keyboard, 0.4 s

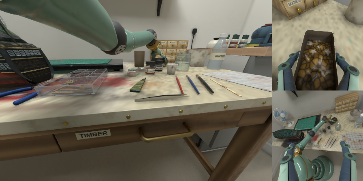R 234 -397 83, -45 57 68, 89 31 33, 83, tips 0 -50 96, 0 49 97. L 149 52 600, 48 67 57, 75 1 -66, 61, tips 0 37 96, 0 -35 97. Head 36 23. Camera 91, 0 39 92, 100 0 0

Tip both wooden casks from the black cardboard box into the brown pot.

L> a1 r4 s1 i6 l5 x15
